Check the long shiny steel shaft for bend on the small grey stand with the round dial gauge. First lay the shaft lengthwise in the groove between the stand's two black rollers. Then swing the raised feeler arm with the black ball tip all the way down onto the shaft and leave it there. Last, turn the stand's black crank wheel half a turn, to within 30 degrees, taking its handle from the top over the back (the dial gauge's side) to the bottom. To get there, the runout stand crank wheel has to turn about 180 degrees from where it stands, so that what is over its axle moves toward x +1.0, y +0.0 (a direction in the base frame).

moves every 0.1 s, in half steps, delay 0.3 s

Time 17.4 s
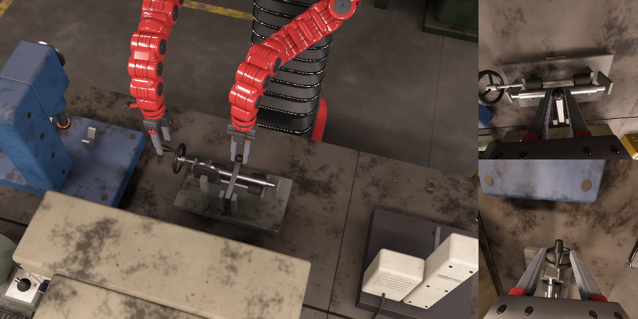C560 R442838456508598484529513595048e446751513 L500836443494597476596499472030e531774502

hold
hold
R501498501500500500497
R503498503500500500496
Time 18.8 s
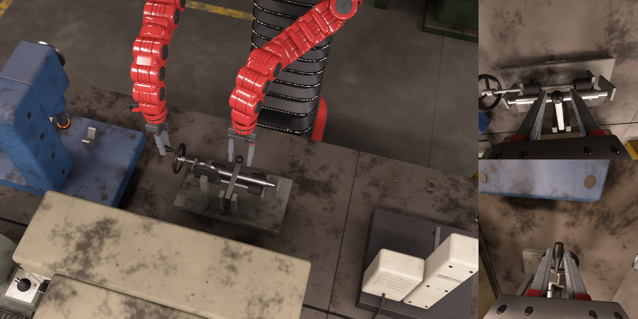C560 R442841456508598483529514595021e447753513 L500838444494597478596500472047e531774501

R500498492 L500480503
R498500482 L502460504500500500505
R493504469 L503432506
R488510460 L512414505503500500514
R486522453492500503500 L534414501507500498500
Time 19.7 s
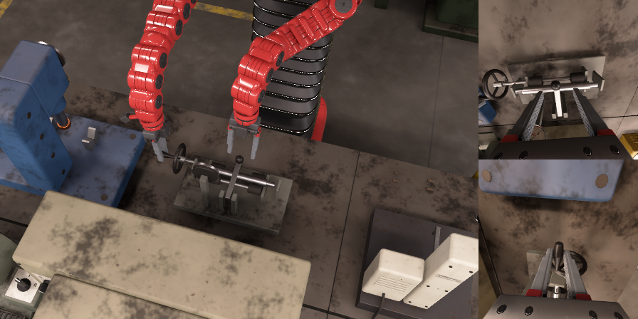C560 R440844448508598482529515595022e449760506 L505823444494598480596500473074e531767500

R498564485486500506500 L565470494
R503562500487500505500 L544480496
R508560512
R511552526497500500500
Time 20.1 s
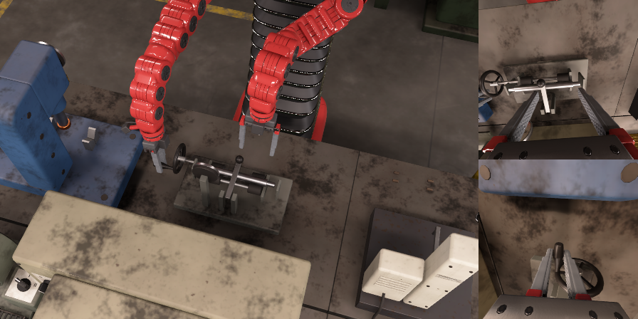C560 R439853445506597477530520593021e452767504 L515817442495599485596500473080e537762496

R515544540504500498500 L503498503
R518528549508498497500
R518516554513498495500 L503496506
R517502550508498497500
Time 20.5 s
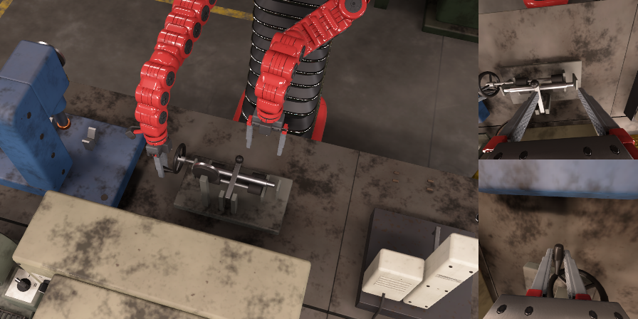C560 R440861447505597475529523593021e454778509 L518816442496599486596500473080e539761495

R516494544507498498520 L505494507500500500500
R512490532
hold
hold
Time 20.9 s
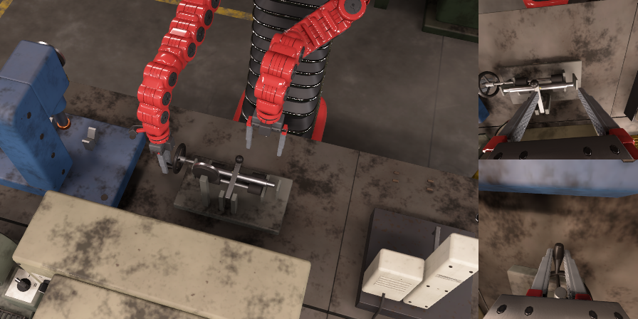C560 R442864454508598481529516594021e457784513 L518816442496599486596500473080e539761496

R500496500
R497480503
R498456509 L501498501
R494422516
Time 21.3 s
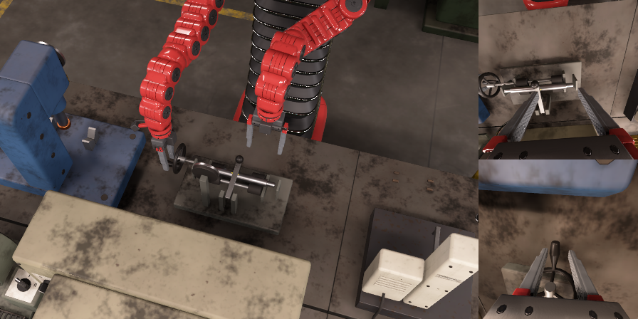C560 R443863456507598481528516595042e458785514 L518816442497599486596500473080e539761495

R491396519500500500514
R484372521 L502498504
R481364524501500499531
R474362523
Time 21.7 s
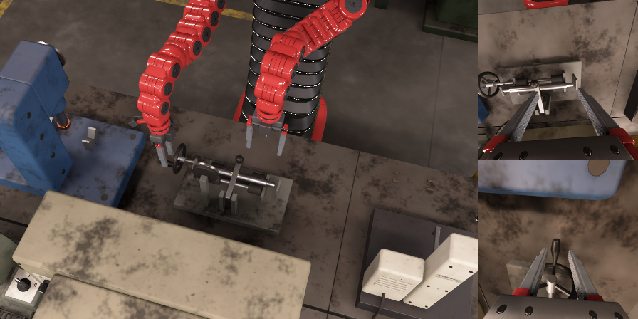C560 R442852458507598481529516594042e460785516 L518816442497599486596500473080e539761495

R470368521504500498518
R471388517
R478412512
R488442508
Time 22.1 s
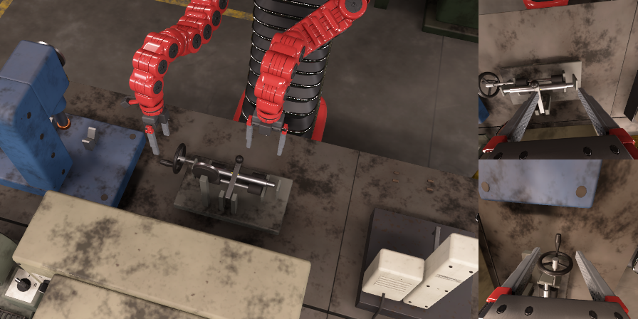C560 R438834461507598481529517594080e458778516 L518816442497599486596500473080e539761495

hold
hold
hold
hold
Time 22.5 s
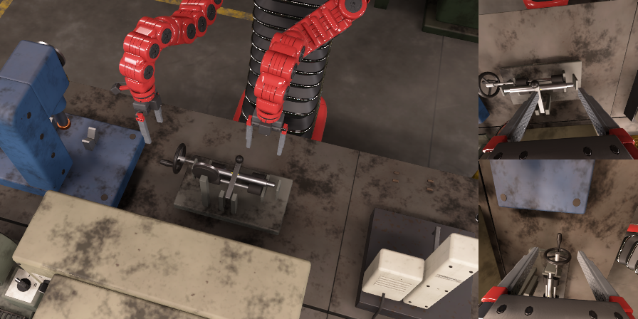C560 R435823462507598482529515595080e456769515 L518816442497599486596500473080e539761495

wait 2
R502494504
hold
R502494504
hold
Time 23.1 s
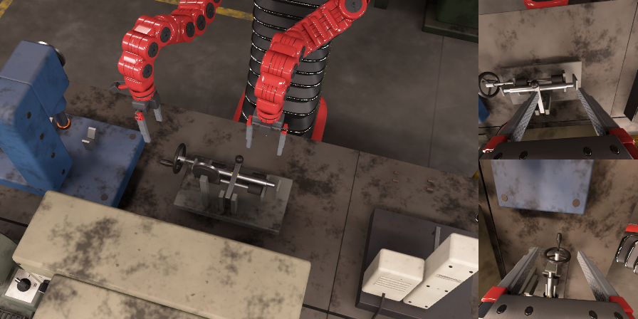C560 R435823463508598482529515595080e456768515 L518816442497599486596500473080e539761495

R503496503
hold
hold
hold
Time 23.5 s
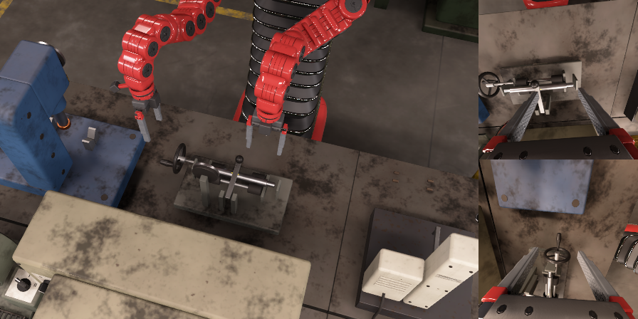C560 R435823463507598482529515595080e456768515 L518816442497599486596500473080e539761495

hold
hold
hold
hold
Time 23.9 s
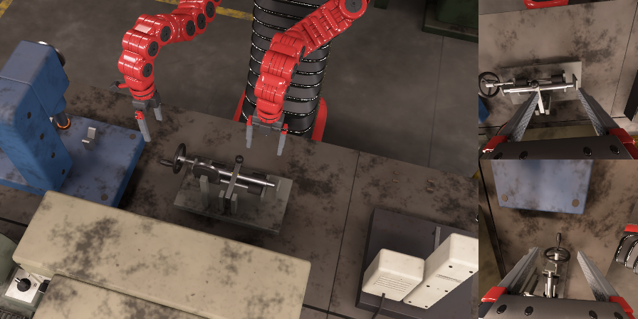C560 R435822463508598482529515595080e456768515 L518816442497599486596500473080e539761495

hold
hold
hold
hold
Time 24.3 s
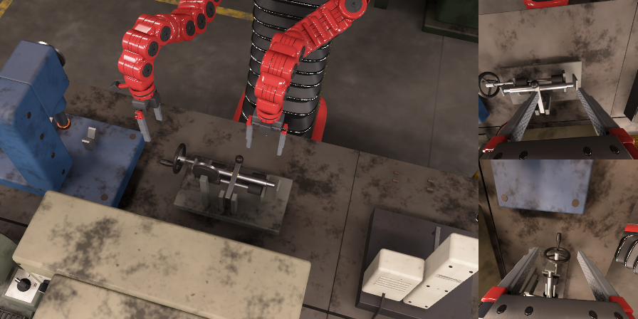C560 R435823463508598482529515595080e456768515 L518816442497599486596500473080e539761495

done
